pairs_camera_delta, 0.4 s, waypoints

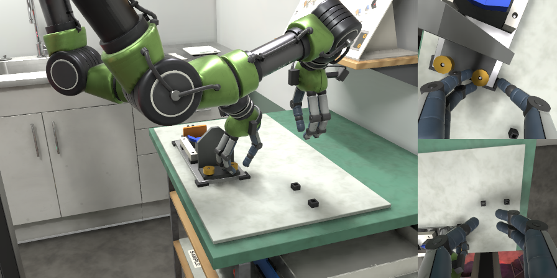R 211 -23 907, 3 93 37, 31 35 -89, 27, tips 0 -23 145, 12 21 146, -12 22 146. L 72 60 1026, -7 86 50, 85 -22 48, 35, tips 0 25 146, 12 -31 148, -12 -24 147. Base. Camera 487, -3 -93 -37

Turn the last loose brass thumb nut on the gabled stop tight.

R: position x=+0 y=+0 z=+1 rotation rx=+0.4 ry=-0.1 rz=+0.1 grip=-1 thumb thumb_x=+0 thumb_y=+0 thumb_z=+0 index index_x=+0 index_y=+0 index_z=+0 middle middle_x=+0 middle_y=-1 middle_z=+0 | L: position x=-14 y=-2 z=+6 rotation rx=-0.1 ry=-13.2 rz=-5.5 grip=-4 thumb thumb_x=+0 thumb_y=+1 thumb_z=+0 index index_x=+0 index_y=+9 index_z=-1 middle middle_x=+0 middle_y=+1 middle_z=+0
